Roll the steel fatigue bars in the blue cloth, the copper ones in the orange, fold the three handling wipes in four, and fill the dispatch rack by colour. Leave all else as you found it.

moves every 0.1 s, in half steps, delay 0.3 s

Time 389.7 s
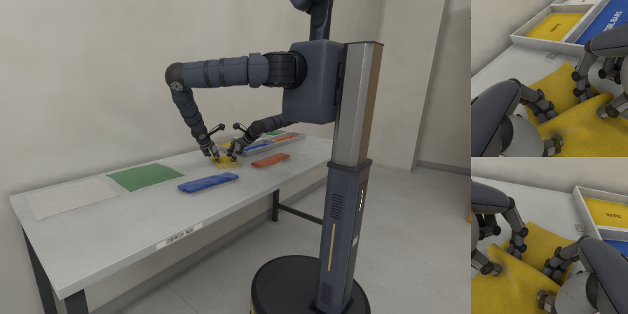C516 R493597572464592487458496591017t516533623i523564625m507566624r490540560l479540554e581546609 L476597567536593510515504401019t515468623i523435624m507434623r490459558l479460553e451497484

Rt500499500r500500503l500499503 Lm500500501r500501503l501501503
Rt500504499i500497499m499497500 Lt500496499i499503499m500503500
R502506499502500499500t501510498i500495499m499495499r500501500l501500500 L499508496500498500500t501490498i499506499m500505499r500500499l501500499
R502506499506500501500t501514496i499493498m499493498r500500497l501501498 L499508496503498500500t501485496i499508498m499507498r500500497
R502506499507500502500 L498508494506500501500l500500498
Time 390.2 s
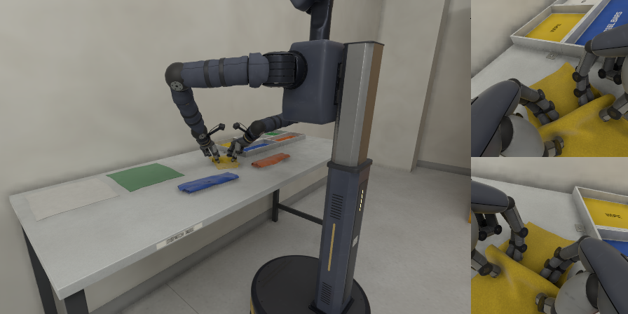C516 R493597572464592487458496591019t515530623i523564625m507566624r490541562l478540556e581546609 L476597567536593510515504401021t515470623i524434625m507434624r490459562l479460556e451497484

R502504499506500501500t501508498i499496499m499494499r500500497l500501498 L498506494506500501500t500492498i500504499m499505499r500500497l500500498
R502502499506500501500r500501497l500500498 L498506497506500501500l500499498
R502502499506500501500i500496499l500501498 L498504497506500501500i499505499m500505499r500499497l500499498
R502502499504500502500t500506498i500495499m500496499l500501498 L498504497504498502500t501494498i499504499m500505499l500499498
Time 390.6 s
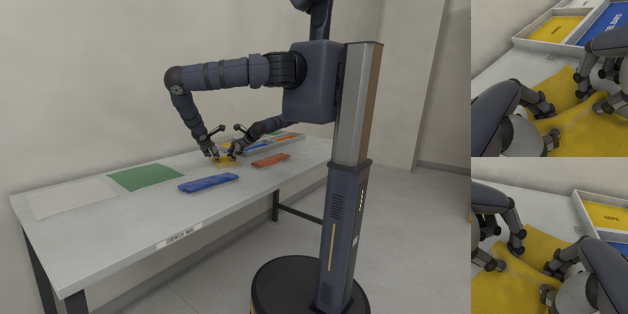C516 R493597572463592491458492591003t516542621i523558624m506560623r490541559l479540554e580546609 L476597567536592513515508401006t516460621i523440624m506439623r490459560l479460555e451500481

R500502500504500502500i500494499r499501498 L498504497503498500500i499505499
Rt500507498m500496499 Lt501493498m499505499r499499499l500499499
R500502500500500500500i499494498m500496499l500500499 L497504500500500500500i500505499m499506499l500499499
Rt500508497i499494498m500496499 Lt501492497r500499499
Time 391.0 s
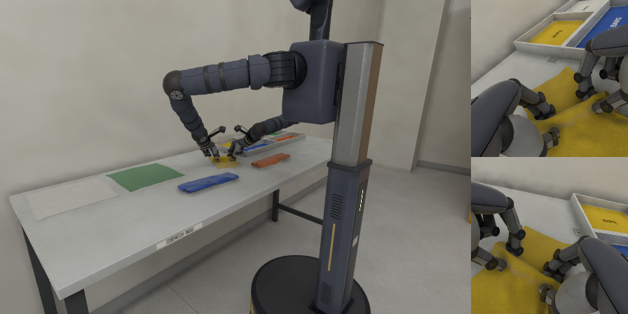C516 R493597572461592494458488590001t517542621i523558624m506558623r490542557l478542552e580547608 L476597567535592517516512402002t516458621i523442624m507441623r490459557l478459552e451504476

Rt500509497i499493498m500495499 Li499506498m500506498r500499499
Rr500501500 Lt501491497m500506498
R500496500 L498500497
R500490500t500510496i499492497m500495498 L498494497
R500484503e495490506 L499488498
R500482503e494488509 L498482501t501490496i499506498
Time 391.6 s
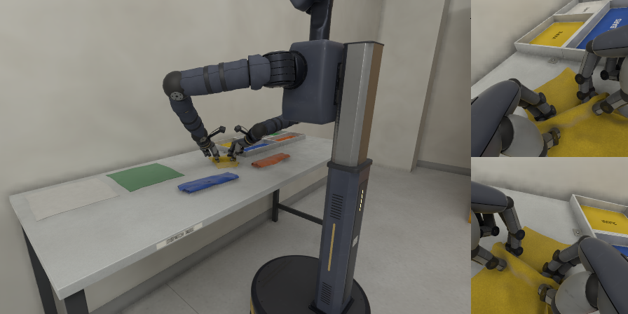C516 R493597572461592495458488590000t517542622i523557625m506557624r490543556l478542551e580547608 L476597567535592517515513402001t516459622i523442624m506442624r490457556l478458551e451504476

R500480500 L500478500
R502480499m499495498 L500478500
R502480499 L500480500m499506498
R501482502 L500480500
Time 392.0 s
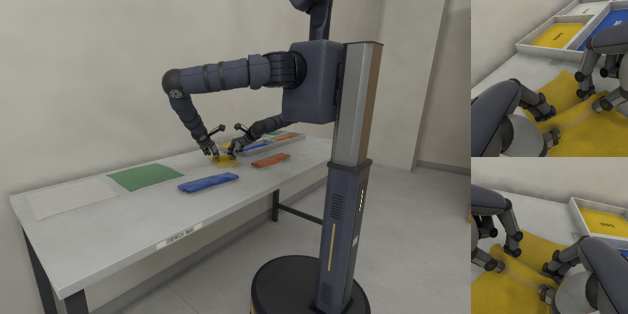C516 R493594572461592495458488590000t517542622i524557625m507556624r490543556l478542551e579545609 L476595566535592517515512402001t516459622i523442624m506442624r490457556l478458551e450502476

R500484500i498492498 L500482500
R500486500 L500488500i500507498
L500494500
Rt500511496 Li499507498m500506497
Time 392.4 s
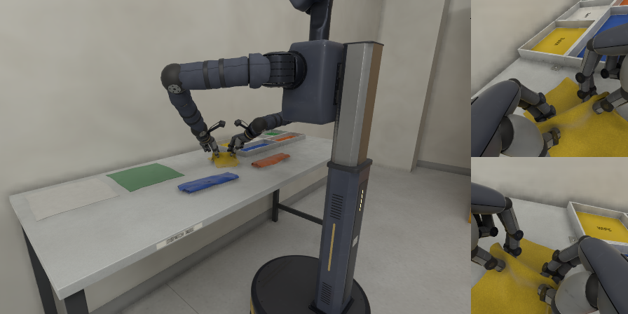C516 R493590572461592494458488590000t517542622i524557625m506555624r490543556l478542551e579544610 L476590566535592517516512402001t516459622i523442625m506443624r490457556l478458551e450498475

hold
Rm500495498 Lt500489496
Rt500512496i499492497
R501492502 L500492500
